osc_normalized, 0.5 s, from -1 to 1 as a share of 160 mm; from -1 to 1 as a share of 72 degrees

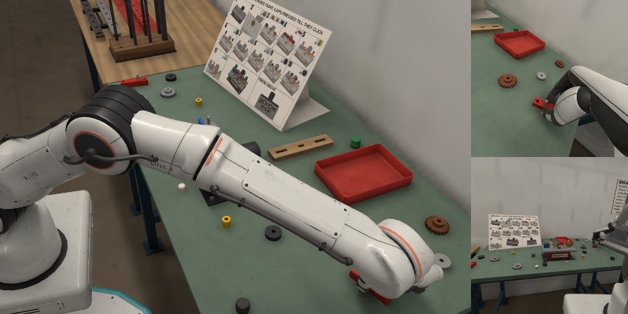R 731 -229 24, -9 19 -98, 90 44 0, 3, tips 21 47 176, 23 82 178, 9 62 97, -14 57 87, -30 57 78. Base. Camera 358 -676 755, 17 75 -64, 98 -22 0

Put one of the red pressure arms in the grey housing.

[0.000, 0.002, 0.063, 0.000, 0.000, 0.000, 1.00, 0.000, 0.000, 0.000, 0.000, 0.000, 0.000, 0.001, 0.002, -0.040, -0.002, 0.006, -0.024, -0.007, 0.012, -0.033, 0.000, 0.000, 0.000]
